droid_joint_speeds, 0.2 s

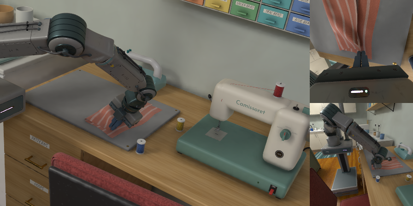R joints -21 68 37 79 -16 61 -34, 397 416 44, -48 3 -88, 88 -4 -48, 2. Torso joints 549. Camera 1137 -716 885, -41 78 -47, 84 52 13

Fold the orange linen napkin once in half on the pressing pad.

[0.10, 0.04, -0.03, 0.01, -0.02, 0.02, -0.11, 1.00, 0.000]
